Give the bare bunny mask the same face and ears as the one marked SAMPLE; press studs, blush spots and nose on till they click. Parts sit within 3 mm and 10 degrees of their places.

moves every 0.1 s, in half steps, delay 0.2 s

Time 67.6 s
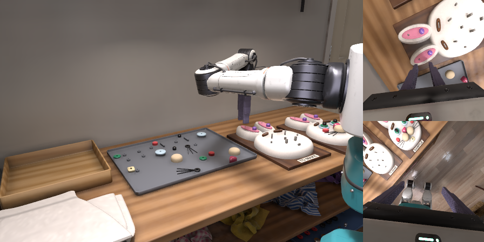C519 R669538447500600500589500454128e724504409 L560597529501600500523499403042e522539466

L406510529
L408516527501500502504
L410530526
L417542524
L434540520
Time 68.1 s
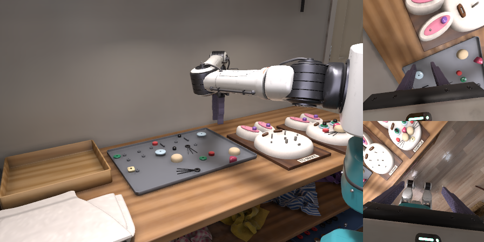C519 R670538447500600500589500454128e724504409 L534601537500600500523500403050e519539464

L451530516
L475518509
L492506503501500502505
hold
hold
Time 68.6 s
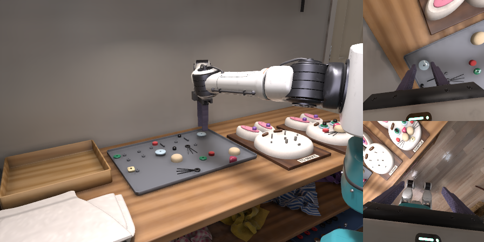C519 R670538447500600500589500454128e724504409 L523608540500600500522500403050e521541465

hold
L500500500500500500497
hold
hold
L494512499500500500507
L491524497
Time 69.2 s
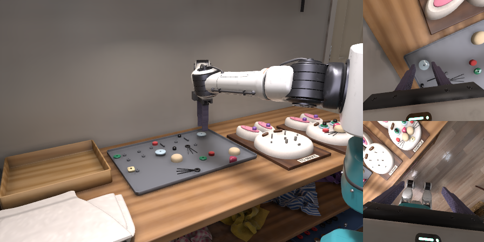C519 R669538447500600500589500454128e724504409 L523608540500600500522500403052e521541465

L493530497
L499526498500500500494
L502518499
L500512500
L500506500500500500504
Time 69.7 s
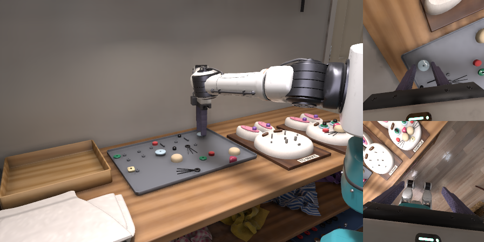C519 R669538447500600500589500454128e724504409 L522614539500600500522500403052e520542464

hold
hold
L500500500500500500496
hold
hold
hold
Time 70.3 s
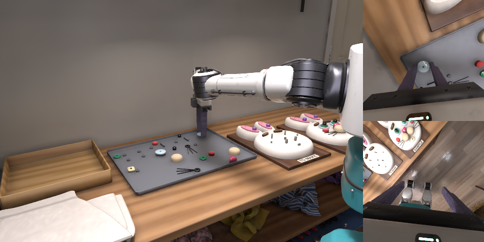C519 R669538447500600500589500454128e724504409 L522615539500600500522500403042e521543464

L500500500500500500497
hold
L500500500500500500490
hold
hold
hold
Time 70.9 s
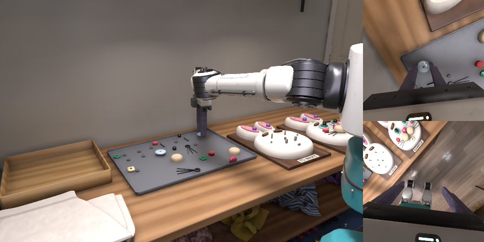C519 R670538447500600500589500454128e724504409 L522615539500600500522500403041e521543465

L502472499500502500500
L511446495500506500500
L538440477500514500500
L566448461500522500500
L581456451499526498500
L587466450499528498500
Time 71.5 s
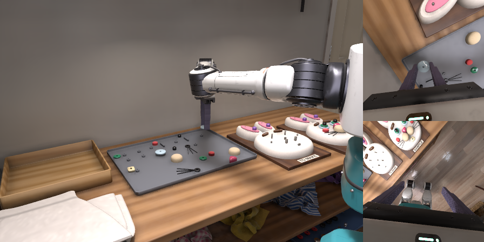C519 R669538447500600500589500454128e724504409 L530603535499600501512501401041e516539461

L590478448497528499500
L592490446497526499500
L593498445497526499500
L595502444498526497500e504496507
L594504447498526497500
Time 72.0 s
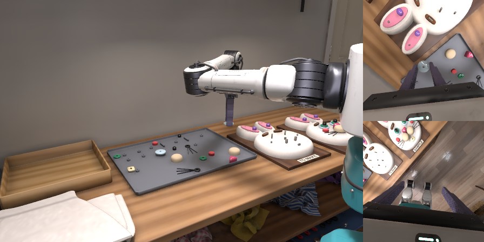C519 R669538447500600500589500454128e724504409 L555597521499600501487501401041e514538458

L593504448499526498500
L593506445497528499500
L590506448499526498500
L577504456499522498500
L559504466500518500500
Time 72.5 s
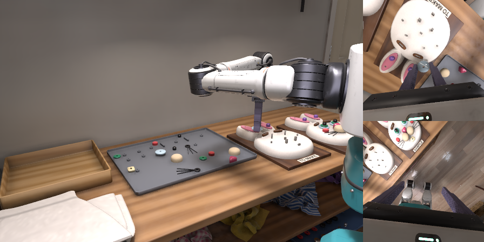C519 R670538447500600500589500454128e724504409 L580599506500600500462500407041e519539463

L533502481
hold
L500500500499500498500
hold
hold
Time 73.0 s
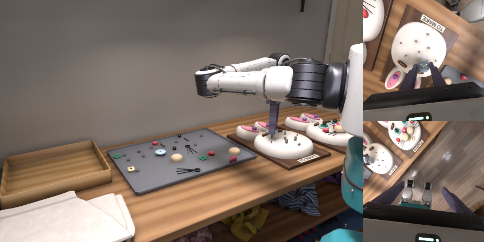C519 R669538447500600500589500454128e724504409 L588599502500600500455500411041e522541466

L500502500
L500504500
L500508500
L500512500
L500514500
L500514500
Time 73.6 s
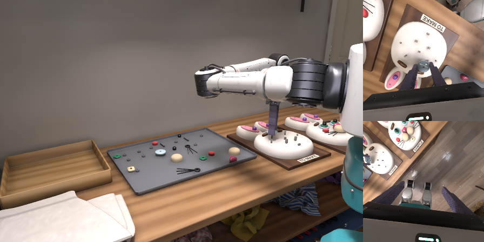C519 R670538447500600500589500454128e724504409 L588600502500600500455500411041e522541466

L500514500
L500514500
L500514500
L500514500
hold
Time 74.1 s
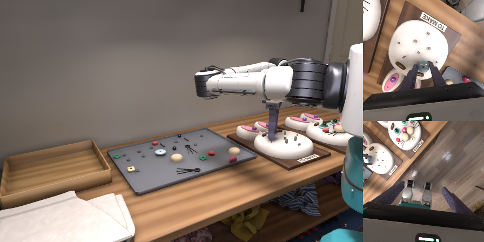C519 R670538447500600500589500454128e724504409 L588604502500600500455500411041e522542466

hold
L500502500500500500514
L500502500500500500509
hold
hold
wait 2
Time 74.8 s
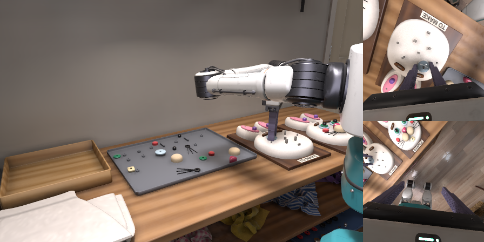C519 R670538447500600500589500454128e724504409 L588606502500600500455500411055e522543466

hold
hold
L498474501
L490450499500498500500
L457452497500494500500
L423470496500490500500
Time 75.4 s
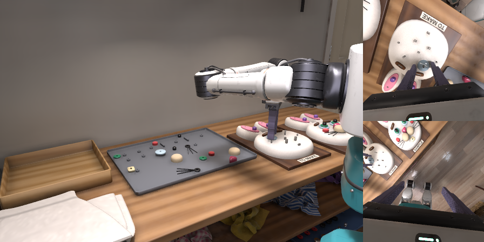C519 R670538447500600500589500454128e724504409 L587600502500600500455500411050e522541466

L402488497500488500500
L399500495498488501500
L399506495498490501500
L399510495500490500500
L397512494500488500500
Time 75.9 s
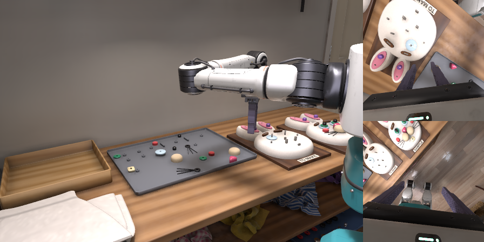C519 R670538447500600500589500454128e724504409 L559597500500600500465500406050e507533450

L397512496500488500500
L397512496500488500500e476474442
L399512495500488500504e482484452
L399512495500488500500e486482454
L399514495501488502500
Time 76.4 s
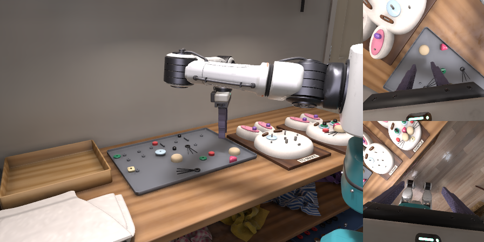C519 R670538447500600500589500454128e724504409 L534600499501600500475500403050e499525432

L399514495499488503500
L399514495498488501500
L399514495500488500497
L397512496501488502500
L399512495501490502500e497502492
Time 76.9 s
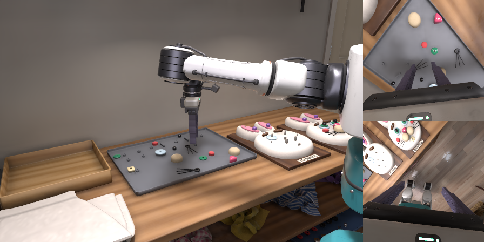C519 R669538447500600500589500454128e724504409 L505604497501600500487500401054e497521424

L401514496501490502500e497512499
L417512498501490502500e500506507
L437508499499492503500e502502511
L466504499e502502506
L490502499500498500504e500504500
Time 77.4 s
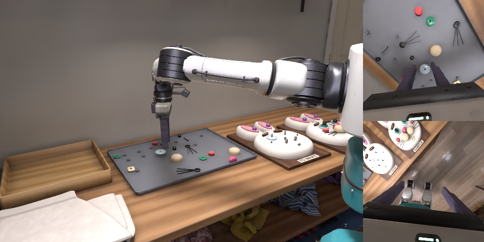C519 R669538447500600500589500454128e725504409 L480607496500600500496500400051e497522425

hold
hold
L500500500
L500500500501500502504
L500498500501500502497
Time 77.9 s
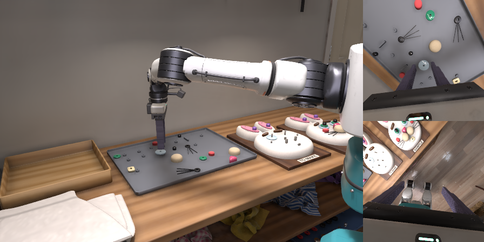C519 R670538447500600500589500454128e724504409 L480608496500600500497500400055e497523425

hold
L500500500
hold
hold
L494514502
L488526501
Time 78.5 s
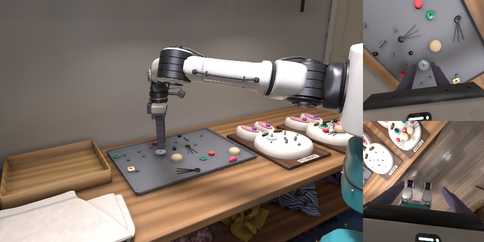C519 R669538447500600500589500454128e724504409 L480607496500600500497500400052e497522425

L491528501
L497526499500500500494
L500518500
L502512499
L500506500500500500504
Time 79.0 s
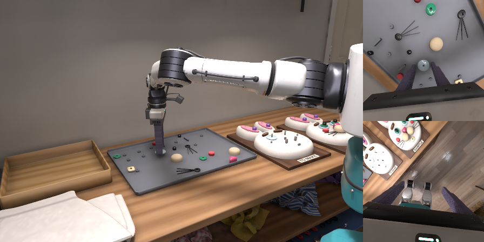C519 R669538447500600500589500454128e724504409 L478614496500600500497500400052e497524427

hold
hold
L500500500500500500496
hold
L500500500500500500490
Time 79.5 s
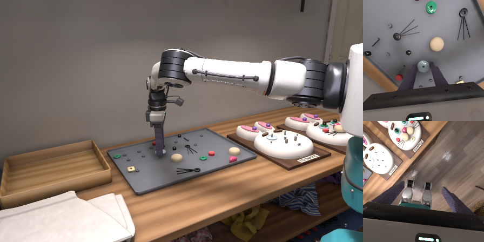C519 R670538447500600500589500454128e724504409 L478615496500600500497500400042e498524427

hold
hold
hold
L504472499500502500500
L516448502500504500500
L548448504500508500500
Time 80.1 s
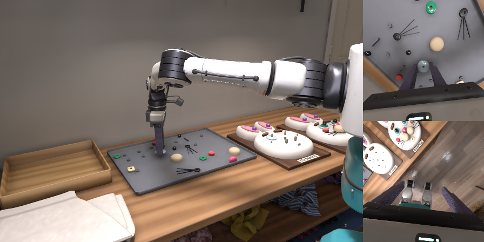C519 R669538447500600500589500454128e724504409 L478614496500600500497500400041e497523426

L585464509499512498500
L600476510499514498500
L606484511500516500500e501504509
L608488510499516498500e502512513
L609488512499514498500
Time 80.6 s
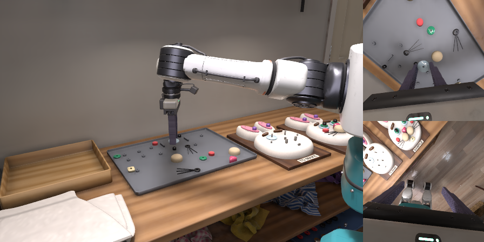C519 R670538447500600500589500454128e724504409 L497603498500600500487500401041e497521425

L606490511499514498500
L606490511499514498500
L606488511500514500500
L608488510500516500500
L606490509499516498500
